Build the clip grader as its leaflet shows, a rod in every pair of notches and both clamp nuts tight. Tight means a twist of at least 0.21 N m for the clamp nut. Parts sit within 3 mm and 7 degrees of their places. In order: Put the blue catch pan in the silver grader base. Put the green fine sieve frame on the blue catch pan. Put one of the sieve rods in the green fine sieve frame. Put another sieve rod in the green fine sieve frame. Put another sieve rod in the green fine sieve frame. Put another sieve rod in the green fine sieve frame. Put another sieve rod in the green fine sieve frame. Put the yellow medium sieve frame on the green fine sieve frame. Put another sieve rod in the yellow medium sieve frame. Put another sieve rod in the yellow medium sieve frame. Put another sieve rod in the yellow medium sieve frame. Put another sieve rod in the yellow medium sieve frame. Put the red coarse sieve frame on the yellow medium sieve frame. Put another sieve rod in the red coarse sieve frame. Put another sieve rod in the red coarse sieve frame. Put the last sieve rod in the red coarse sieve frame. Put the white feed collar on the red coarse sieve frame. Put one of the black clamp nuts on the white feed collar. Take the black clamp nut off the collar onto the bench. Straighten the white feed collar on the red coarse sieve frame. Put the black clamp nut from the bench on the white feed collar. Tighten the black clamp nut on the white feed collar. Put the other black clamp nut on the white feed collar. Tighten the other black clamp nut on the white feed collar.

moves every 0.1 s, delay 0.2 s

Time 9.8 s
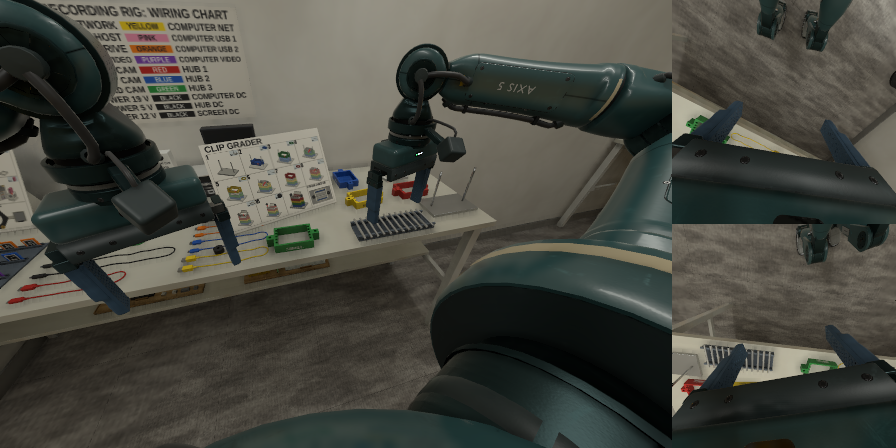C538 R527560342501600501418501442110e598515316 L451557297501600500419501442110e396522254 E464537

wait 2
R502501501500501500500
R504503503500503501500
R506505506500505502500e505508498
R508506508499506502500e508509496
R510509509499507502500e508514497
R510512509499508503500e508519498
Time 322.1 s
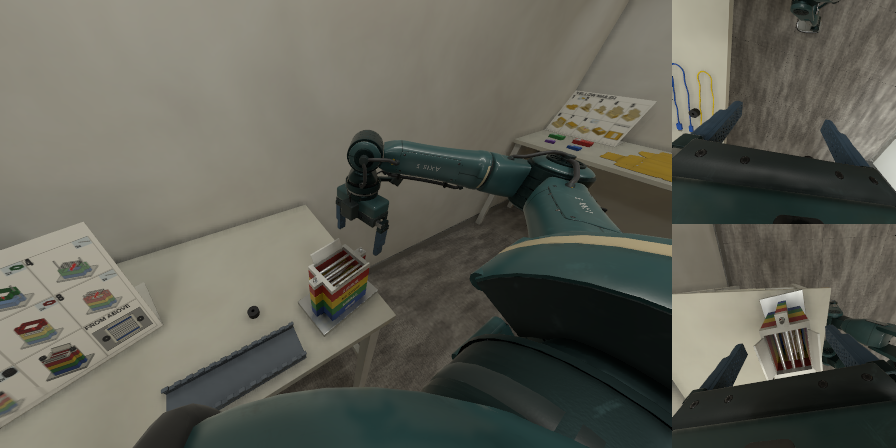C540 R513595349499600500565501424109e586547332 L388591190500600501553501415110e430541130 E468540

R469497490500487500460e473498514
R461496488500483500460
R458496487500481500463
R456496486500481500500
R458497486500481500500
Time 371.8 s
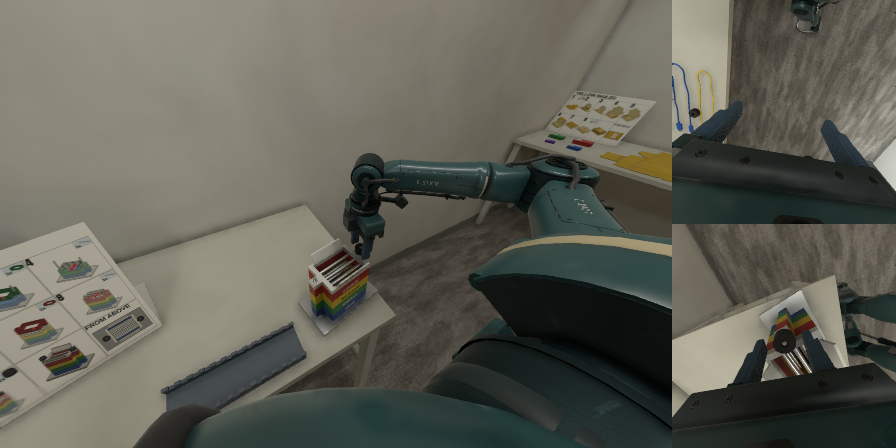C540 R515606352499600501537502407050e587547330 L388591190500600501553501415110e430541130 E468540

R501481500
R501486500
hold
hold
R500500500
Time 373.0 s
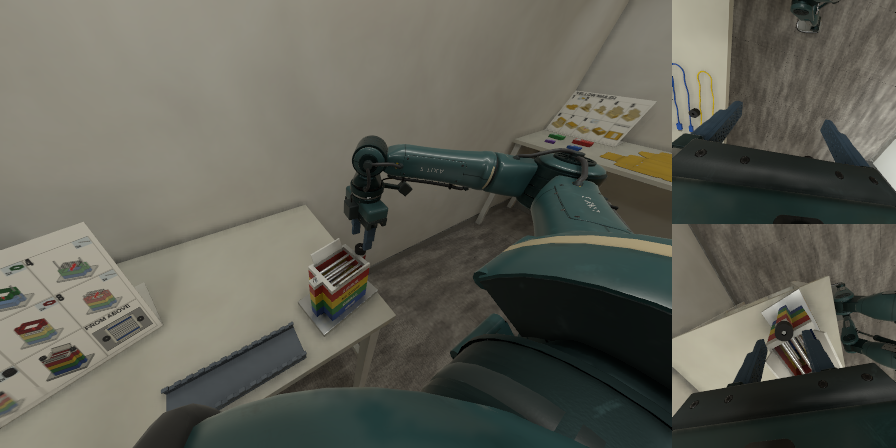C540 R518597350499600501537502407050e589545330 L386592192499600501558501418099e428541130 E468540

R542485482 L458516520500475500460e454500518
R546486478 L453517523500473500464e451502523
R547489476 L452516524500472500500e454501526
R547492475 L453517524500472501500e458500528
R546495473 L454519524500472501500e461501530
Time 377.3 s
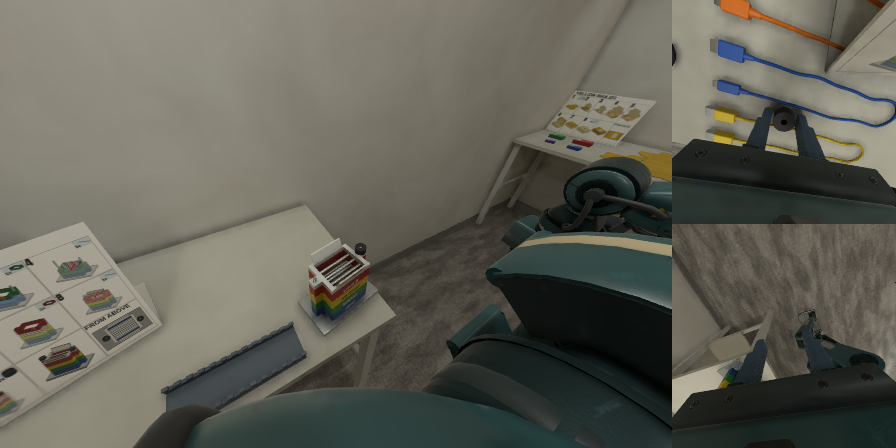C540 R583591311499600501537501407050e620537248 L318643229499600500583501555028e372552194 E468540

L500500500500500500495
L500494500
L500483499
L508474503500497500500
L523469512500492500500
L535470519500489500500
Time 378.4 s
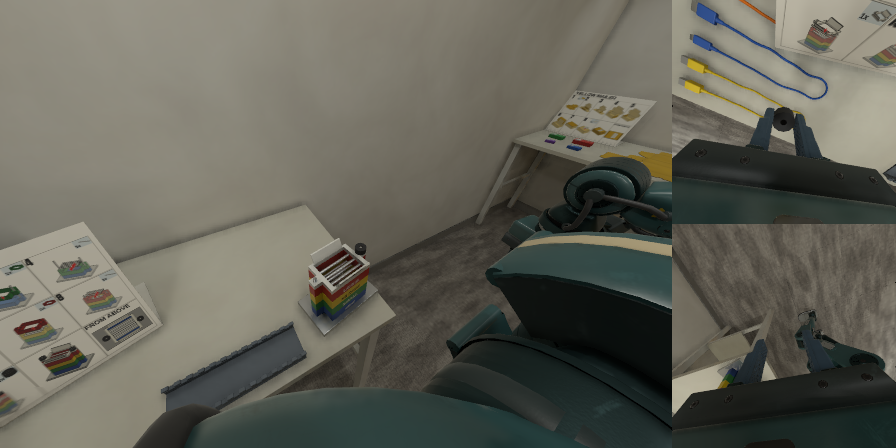C540 R583591311499600501537501407050e620537248 L344622243499600500566501575028e375543179 E468540

L544484524500488499500
L544485524500488499500
L545485525500488500500
L545485526500488500500e494496516
L545485527500487499500e493495522
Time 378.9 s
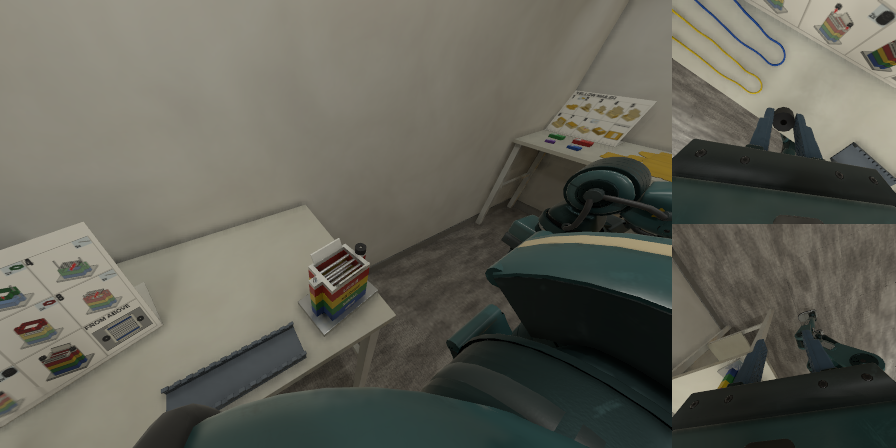C540 R583591311499600501537501407050e620537248 L365614256499600500550501587028e374542182 E468540

L545486528500487499500e493496527
L545487527500488499500e495497530
L544487527500488500500e495495533
L545488526500488500500
L545489526500488499500
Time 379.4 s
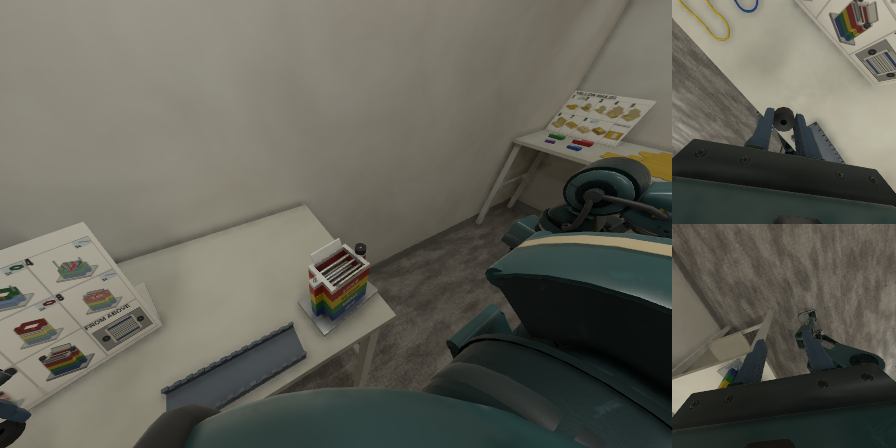C540 R583591311499600501537501407050e620537248 L390606271499600499529501596028e371540197 E468540

L545490527500488499500
L545490527500488500500
L547490528500487500500e506493548
L546490528500488499500e511491549
L545491528501488499500
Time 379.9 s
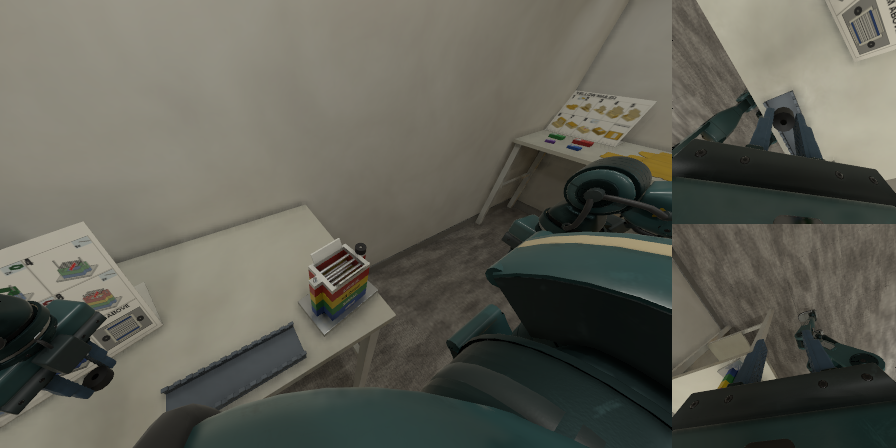C540 R583591311499600501537501407050e620537247 L417600287500600499504501600028e372538221 E468540

L545491527501488500500
L545491527500489500500
L546492527500490500500
L545493528500493499500
L544494527
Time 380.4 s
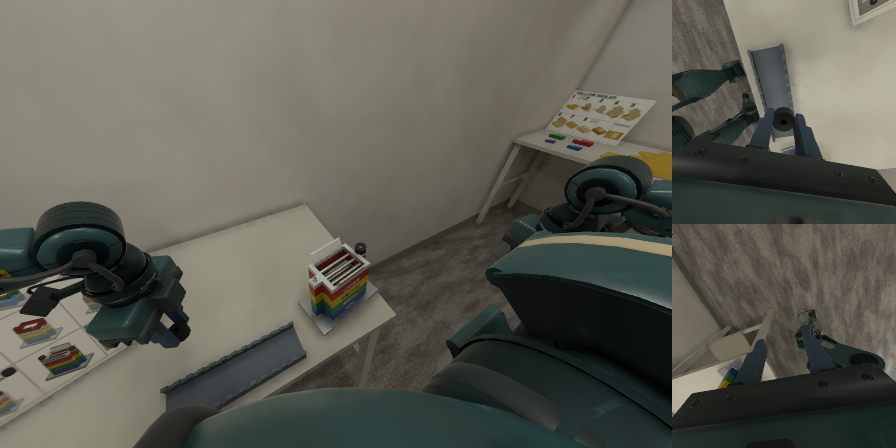C540 R583590311499600501537501407050e620537247 L439595301500600499485501599028e383534248 E468540

L545495526
L546495526501500500500
L547496527
L547498527
L547501526
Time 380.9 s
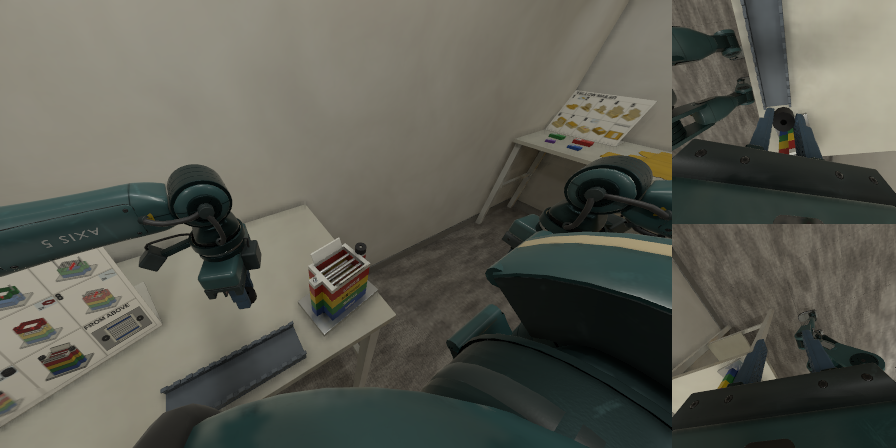C540 R583590311499600501537501407050e620537248 L464592315500600499482501598028e403533268 E468540

L548503527
L545506527
L541510526
L531514521
L517515512
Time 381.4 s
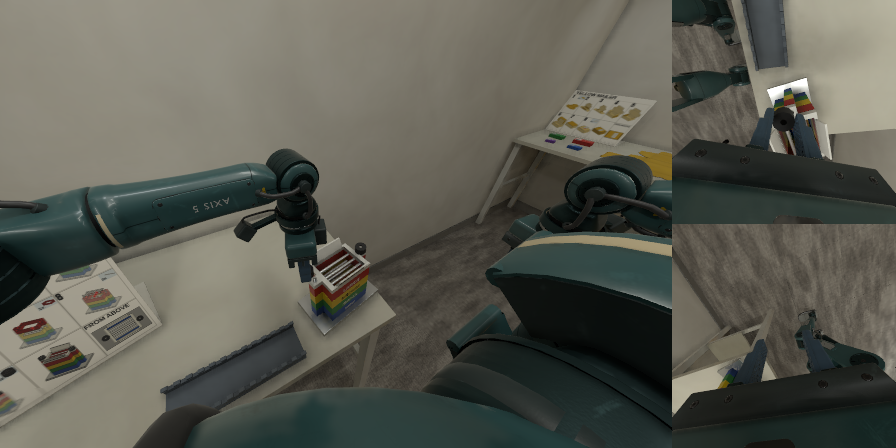C540 R583590311499600501537501407050e620537248 L489595329500600499482501598028e430535281 E468540

L506512505
L500506502
hold
hold
hold
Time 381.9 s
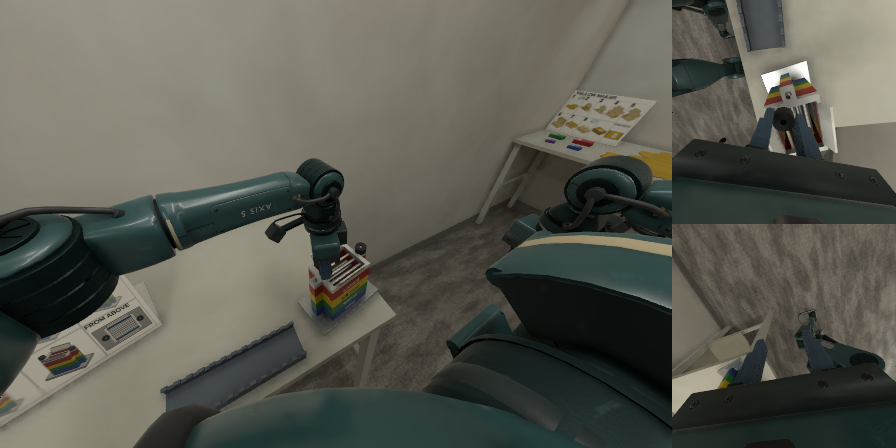C540 R583590311499600501537501407050e620537248 L494600333500600500482501598028e436538282 E468540

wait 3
L494502498500500499500
L488504497500500498500
L486505498500500498500
L488505498500500498500
L493505499
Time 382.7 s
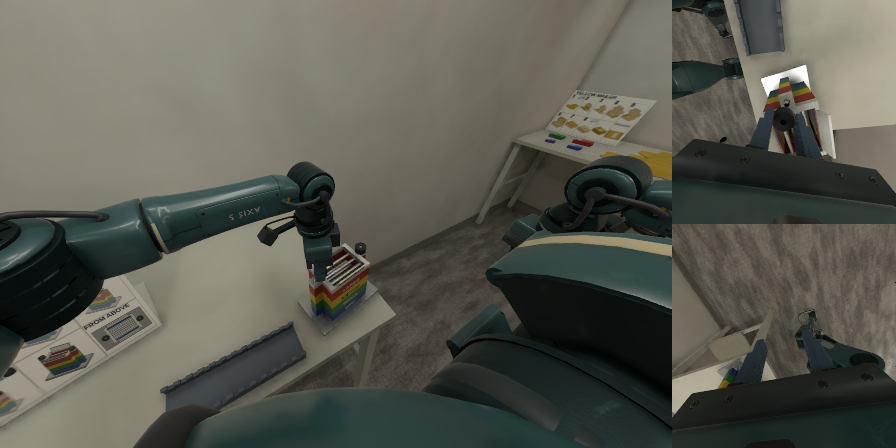C540 R583590311499600501537501407050e621537248 L489601332503600500482501598028e431539281 E468540

L498505500
L499503499
hold
L499501500
L499501501
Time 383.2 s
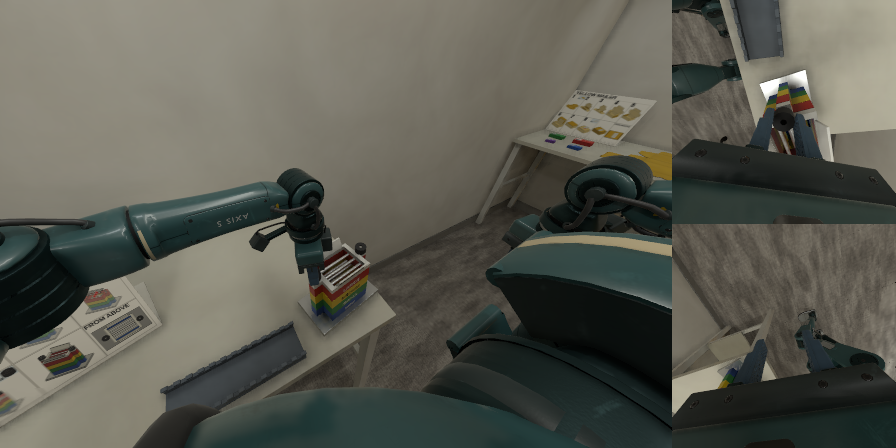C540 R583590311499600501537501407050e620537248 L488603331504600500482501598028e428540280 E468540

L500503501
L500504500
L500505500
L500505500
hold
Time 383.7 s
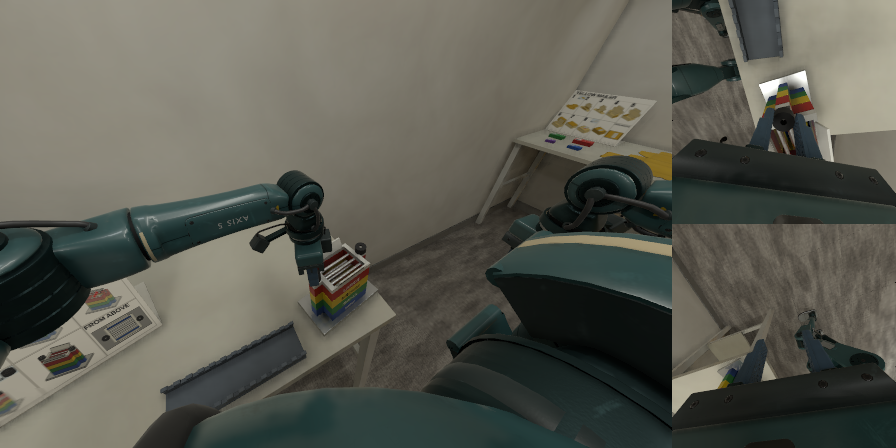C540 R583590311499600501537501407050e620537247 L488605331504600500482501598028e428541280 E468540

hold
hold
hold
L499500500500522502500
L498500500500545504500
L498500500500553503500
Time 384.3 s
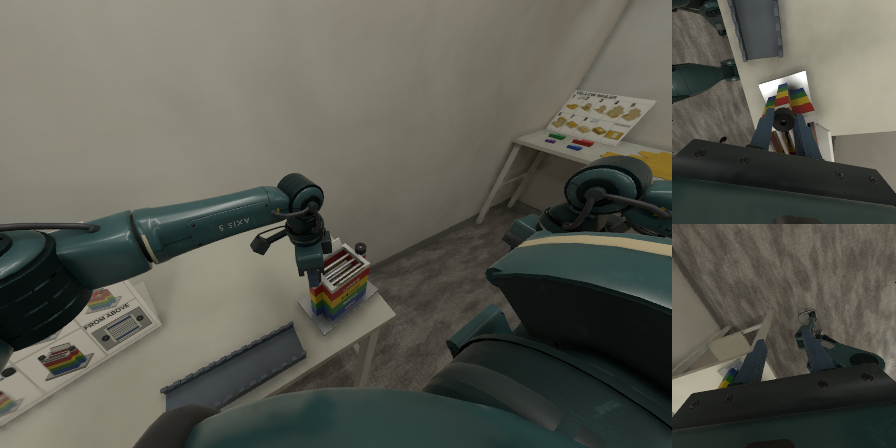C540 R583590311499600501537501407050e620537247 L488605332503600499495501600027e429541281 E468540

L499500500500553502500
L499500500500553501500
L499500500500553501500
L500500500500554501500
L500500499500554501500
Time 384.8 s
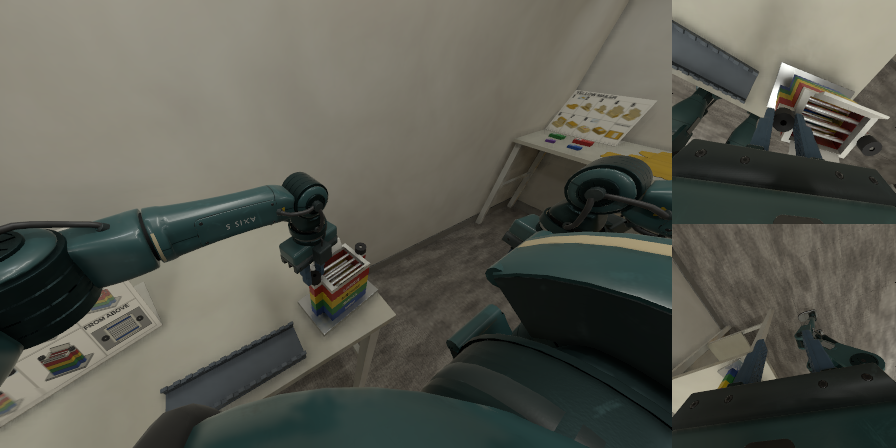C540 R583590311499600501537501407050e620537247 L489605330500600500586500550027e431541281 E468540

L500500499500554501500
L500500499500554501500
L500500498500554501500
L500500498500554501500
L500500498500553501500
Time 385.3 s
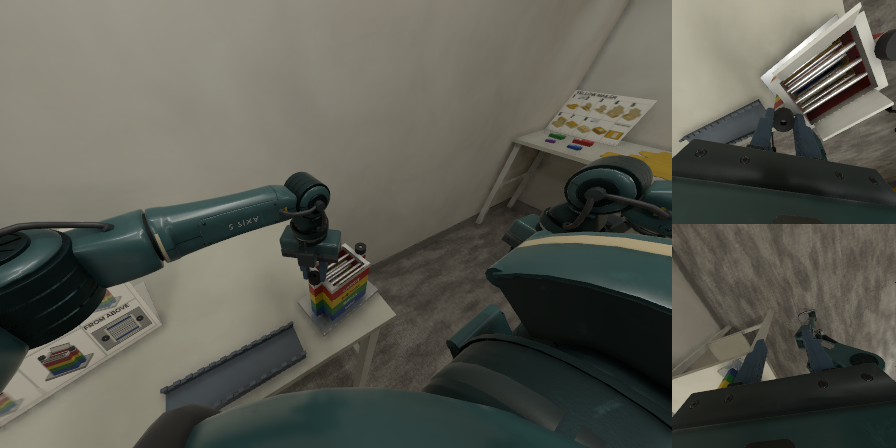C540 R583590311499600501537501407050e620537247 L489605329500600501589501454027e431542281 E468540

L500500498500553501500
L500500498500554501500
L500500498500554500500
L500500497500554500500
L499500497500554501500
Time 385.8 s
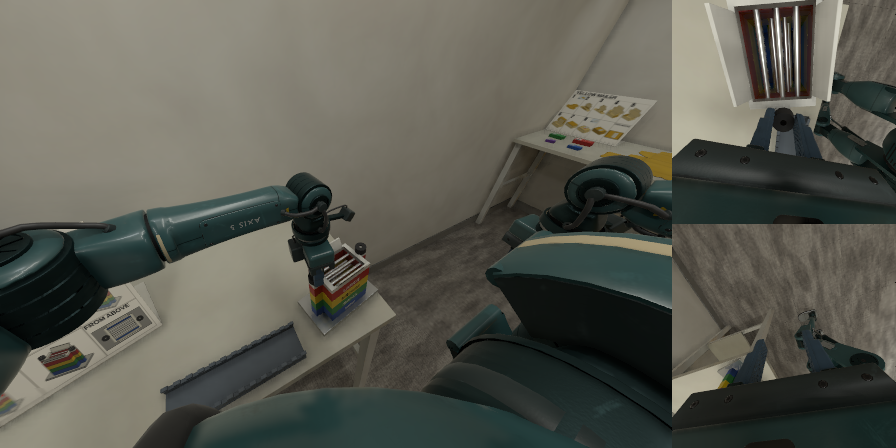C540 R583590311499600501537501407050e620537247 L488605328500600501520501402027e431542281 E468540

L499500497500554501500
R500500500 L498500498500554500500
L498500498499553500500
L498500498500554501500
L497500498500554500500
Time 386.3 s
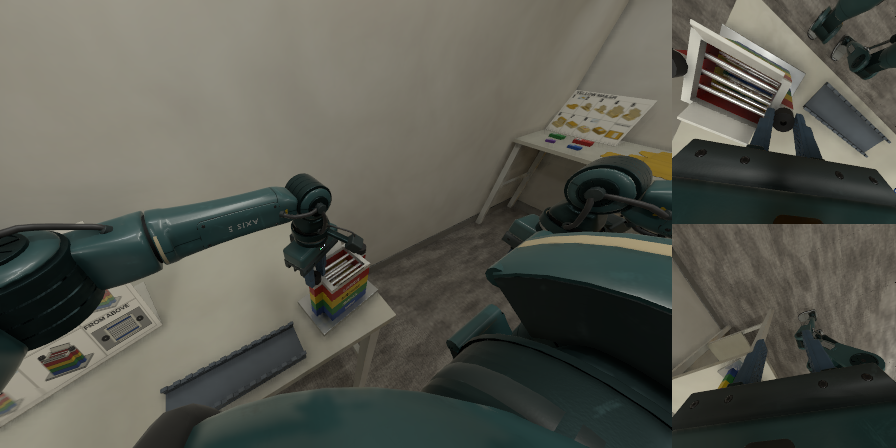C540 R583590311499600501537501407050e620537248 L486605329501600501422501438027e431542281 E468540

L497500498499554501500
L497500499499553501500
L497500499499553501500
L497500499500553501500
L497500499500550501500
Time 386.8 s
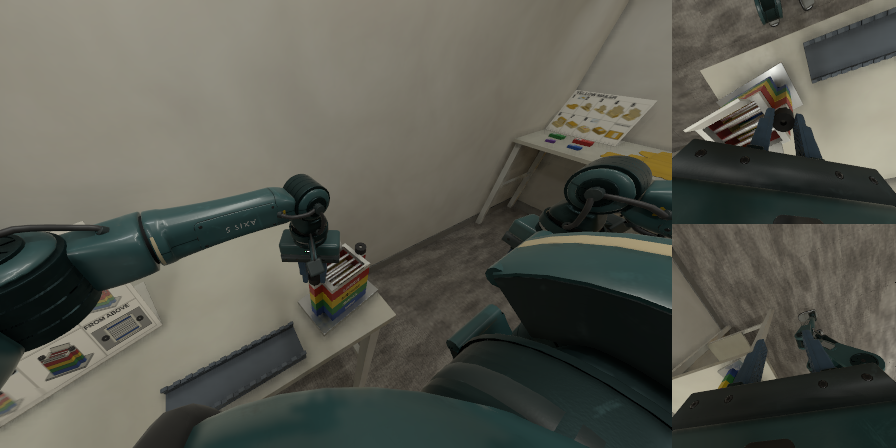C540 R583590311499600501537501407050e620537248 L486605330501600500403501523027e430542281 E468540

L498500499500531501500
L498500499500512501500
hold
hold
hold
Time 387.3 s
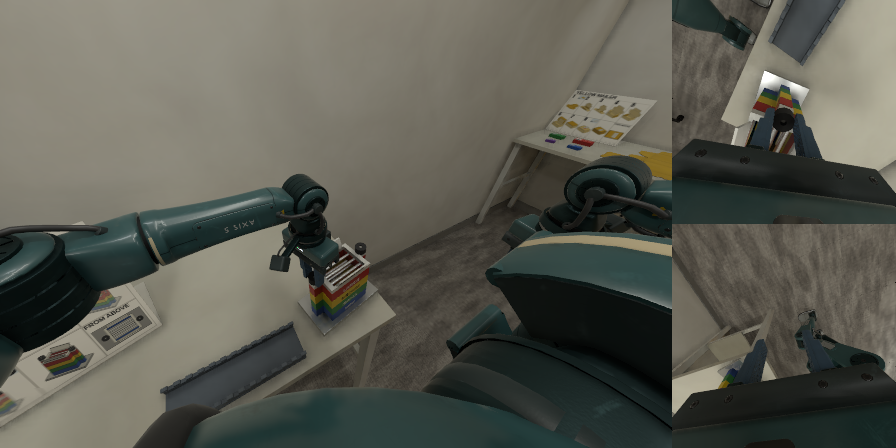C540 R583590311499600501537501407050e620537248 L487606331501600500425501566027e430542281 E468540

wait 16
L499500499500500500515
L499500499500500500510
L499500499
hold
L500500500500495501500
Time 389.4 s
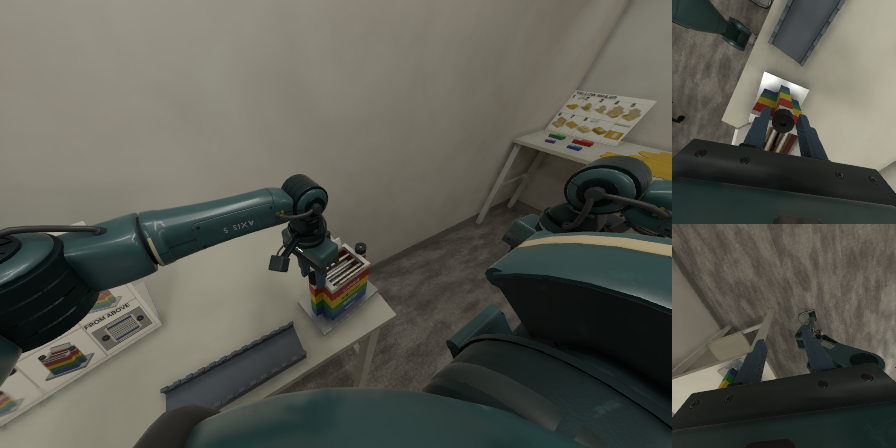C540 R583590311499600501537501407050e620537248 L486606331501600500425501566037e429542281 E468540

L501500500500476500500
L501500500500457500500
L501500501500449500500
L501499501500448500500
L501499500500448500500
